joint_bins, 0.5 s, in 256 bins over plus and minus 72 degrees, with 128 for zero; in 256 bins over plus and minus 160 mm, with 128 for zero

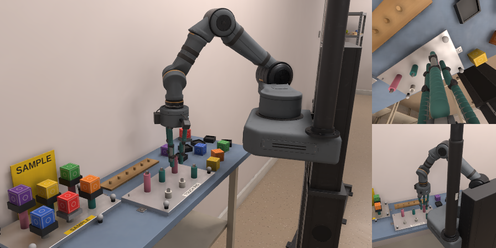R joints 78 -112 44 104 -9 37 27, 407 55 60, 0 0 -100, -6 -100 0, 31. Torso joints 794. Base. Camera 46 1133 543, 27 -92 -29, -96 -28 0

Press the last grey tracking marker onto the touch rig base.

114 135 114 121 120 154 134 67 128 128 128 128
